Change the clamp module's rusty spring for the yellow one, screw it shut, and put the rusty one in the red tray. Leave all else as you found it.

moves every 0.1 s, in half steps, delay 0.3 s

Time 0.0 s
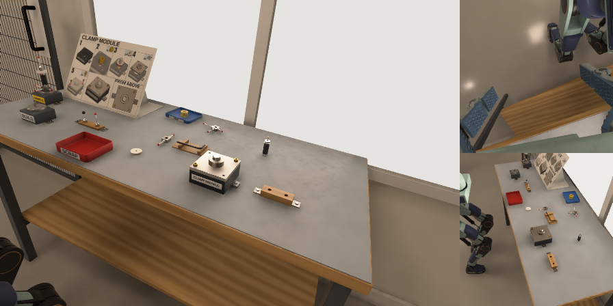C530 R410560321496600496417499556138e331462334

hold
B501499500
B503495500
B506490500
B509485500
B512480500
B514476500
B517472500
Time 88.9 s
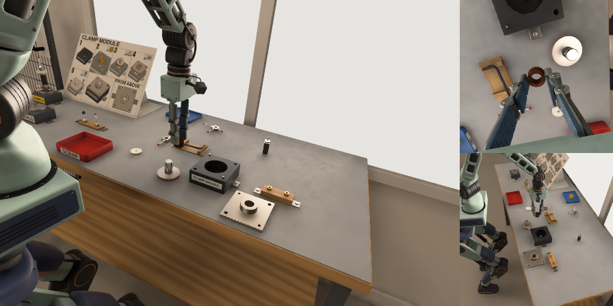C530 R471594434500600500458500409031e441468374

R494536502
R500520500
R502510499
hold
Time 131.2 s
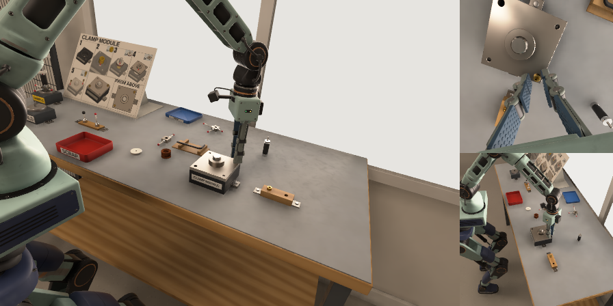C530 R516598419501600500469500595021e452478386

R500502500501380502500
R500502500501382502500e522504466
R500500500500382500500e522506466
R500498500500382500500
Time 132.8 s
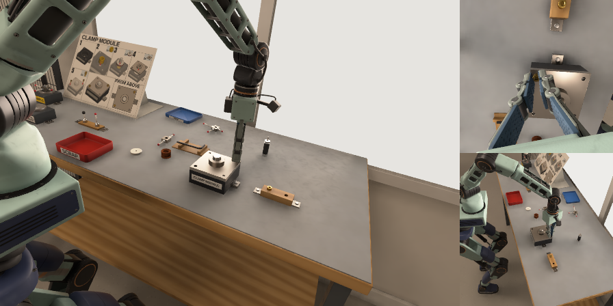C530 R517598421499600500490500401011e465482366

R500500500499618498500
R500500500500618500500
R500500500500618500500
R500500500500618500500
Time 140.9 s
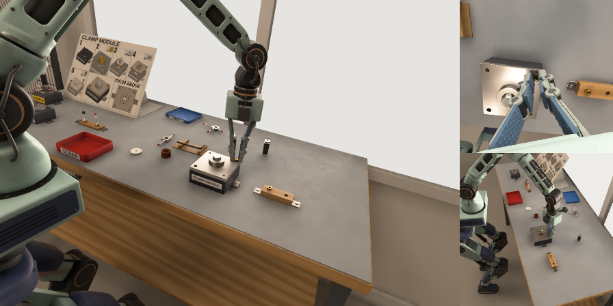C530 R516598421500600500599500486011e446481399

hold
hold
hold
hold
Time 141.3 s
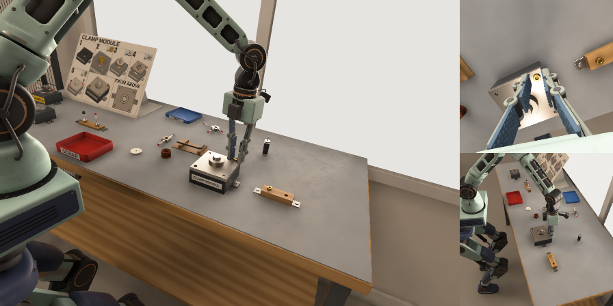C530 R516598422499600500581501442025e443483404

hold
hold
hold
hold
R499500498500450500500
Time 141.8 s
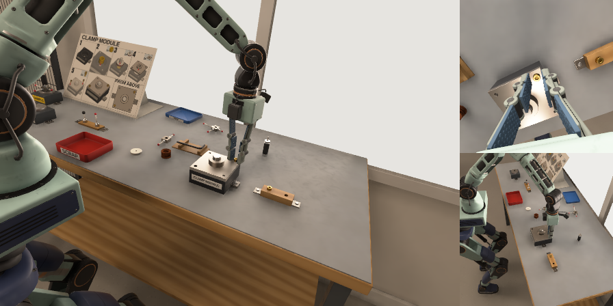C530 R516598421499600500581501442021e443483404

R499500498500400500500
R502498499500382500500
R503500500500384500500
R500500500500384500500
R500500500502382499500
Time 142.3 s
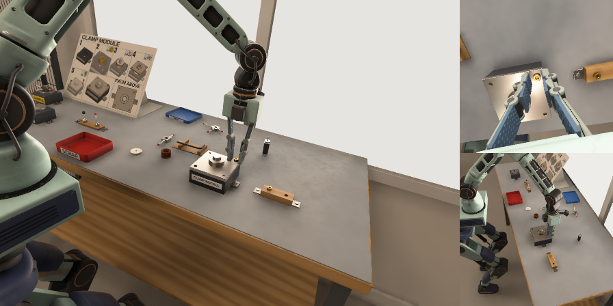C530 R515599421499600499597501476021e445482401

R500500500502380499500
R500500500500382500500
R498498501498382501500
R500498500500382500500
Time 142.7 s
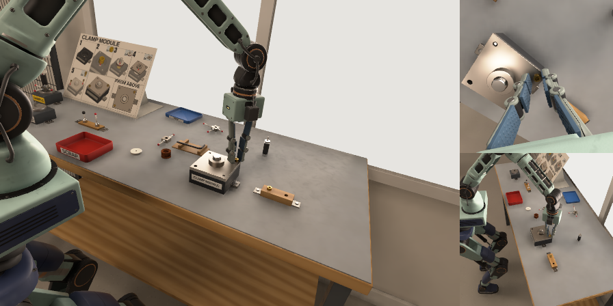C530 R515598420501600499580500560021e448480394

R500498500500380500500
R500498500500380500500
R501500502501382502500
R500502500501384502500
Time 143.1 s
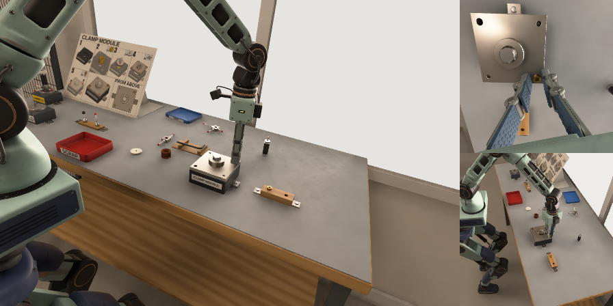C530 R515598419501600500503500600021e451479388

R502502499500382500500
R500500500500382500500
R500500500500380500500
R500500500500382500500e520506467
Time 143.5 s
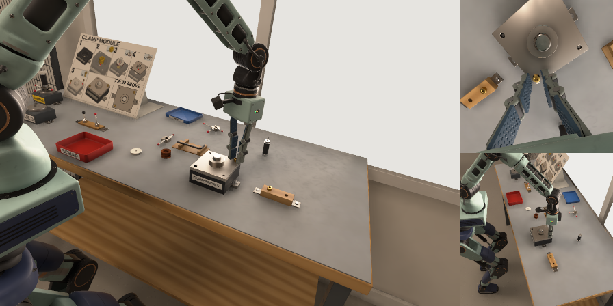C530 R516598419500600501423500564021e455478382

R500500500500384500500e520506467
R502498499500382500500e519508468
R500500500500382500500
R501500502500386500500
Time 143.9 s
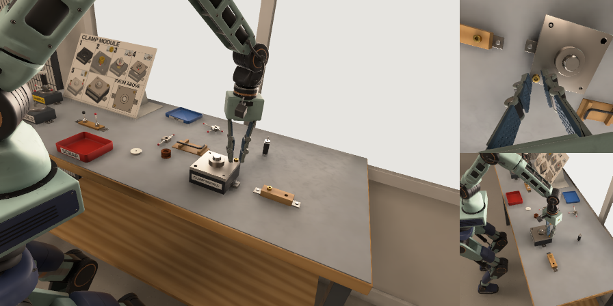C530 R517598419500600501402500479021e459479376

R500500500500400500500
R500500500500422500479
R500500500500456500500
hold
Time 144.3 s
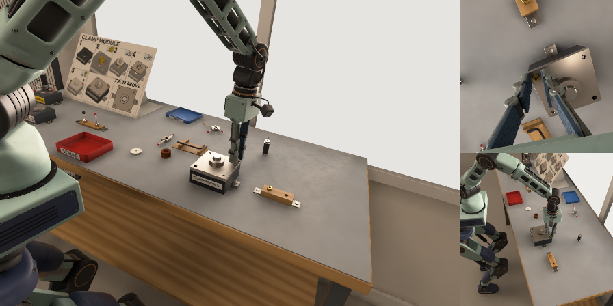C530 R518598420499600500455500411021e463481369

R500500500500498500500
hold
hold
R500500500500546500500
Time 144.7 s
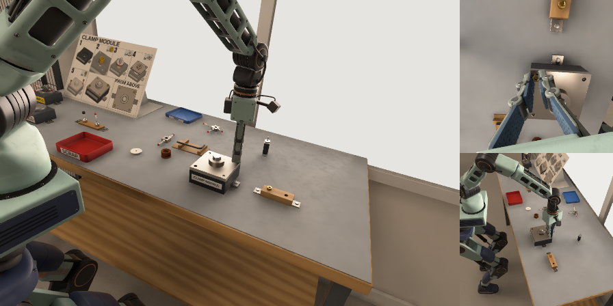C530 R517598421499600500490500400011e465482367

R500500500500592500500
R500500500500606500500
R500500500500606500500
R500500500500608500500
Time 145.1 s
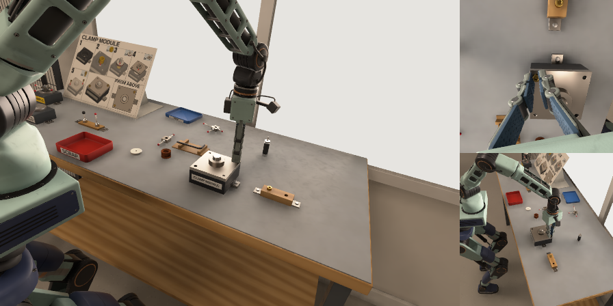C530 R518598421499600500477500403011e464482368

R500500500500608500500
R500500500500606500500
R499502498500608500500
R499502498498608501500
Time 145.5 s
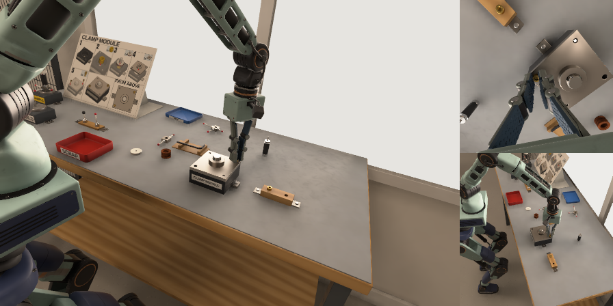C530 R518598420500600501413500450011e460480373

R499502498498608501500
R500502500498608501500
R500502500500608500500
R500500500499608498500
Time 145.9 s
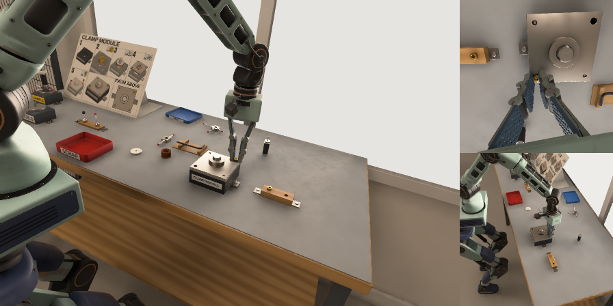C530 R517598419500600501404500529011e457479379

R500500500497608500500
R499500498498608501500
R499500498500608500500
R499500498500608500500
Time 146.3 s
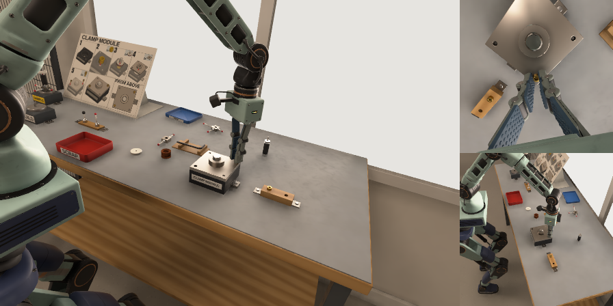C530 R516598419501600501456500590011e453479385

R499500498500608500500
R499500498500608500500e488502521
R499500498500608500500e488504521
R500500497498608501500e488506527
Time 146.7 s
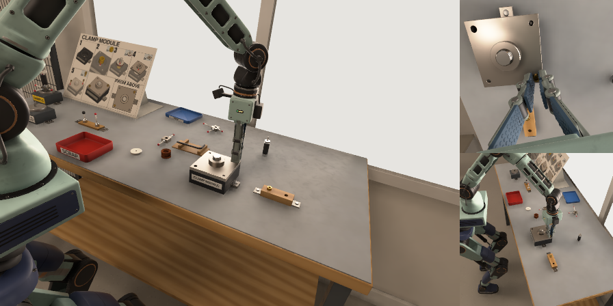C530 R515598420500600500545500589011e449479392

R499500498498602501500e488508527
R499500498497564500500
hold
R500500500500502500500
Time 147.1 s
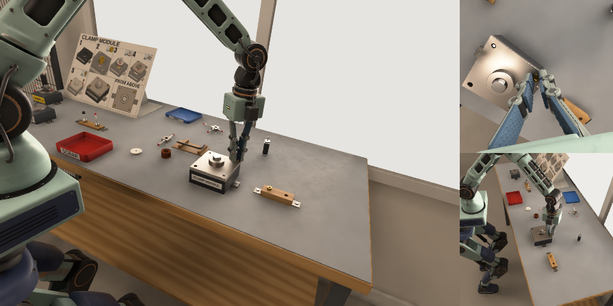C530 R515598421500600500592500539013e447480396

hold
R500500500500500500514
hold
hold
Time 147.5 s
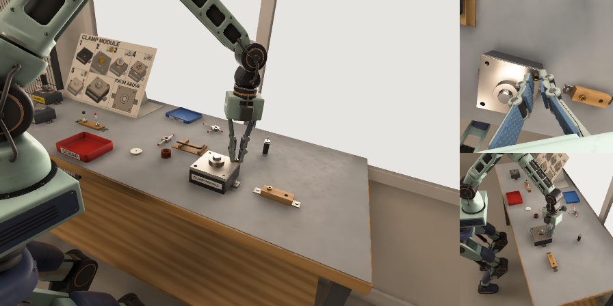C530 R515598421500600499599500511012e446481398

hold
R500498500
R500484503
R501472502500492500500
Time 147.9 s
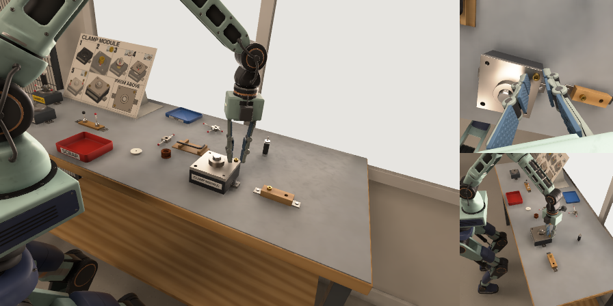C530 R515598421500600499599500511026e446481398

R510468493500454500500
R521474484500412500500
R531484474501394502500
R536494471501392502500
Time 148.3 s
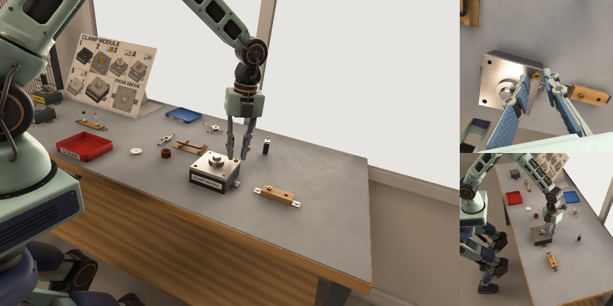C530 R516594421500600499598500518026e445479396

R540502467500392500500
R540504467500390500500
R539508466500390500500
R540512467500390500500
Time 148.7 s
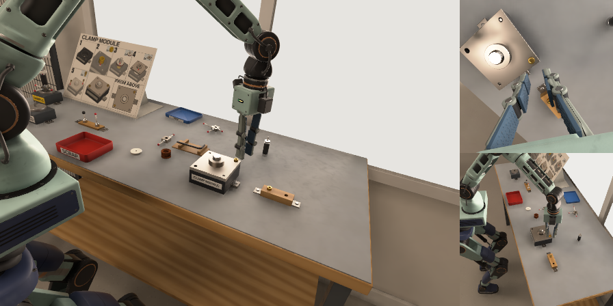C530 R522591414500600500556500583026e452479388

R538514471500392500500
R538518471502390499500
R536522471502390499500
R531526474500390500500
